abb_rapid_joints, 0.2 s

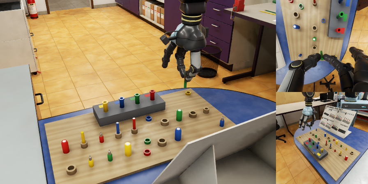R joints 36 35 -6 112 8 30 -10, 533 -416 166, 5 -4 -100, 79 -61 7, 4, tips 0 -15 176, 30 95 176, 0 12 178, -30 95 176. Torso joints 530. Camera 254 378 566, 44 -75 -49, -87 -49 -3
MoveAbsJ [36.3,34.8,-6.4,111.8,7.6,29.8,-9.9], vmax, fine, tool0;
g_MoveTo 4.3;
Set_thumb [0.0,-15.1,175.6];
Set_index [30.3,94.7,176.0];
Set_middle [0.0,12.5,177.6];
Set_ring [-30.3,94.7,176.4];
Set_torso [529.9];

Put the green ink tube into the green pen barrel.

MoveAbsJ [32.3,36.2,-6.8,108.9,7.7,31.2,-6.1], vmax, fine, tool0;
g_MoveTo 0.0;
Set_thumb [0.0,-8.3,173.0];
Set_index [30.3,94.2,176.2];
Set_middle [0.0,1.8,173.5];
Set_ring [-30.3,94.9,176.0];
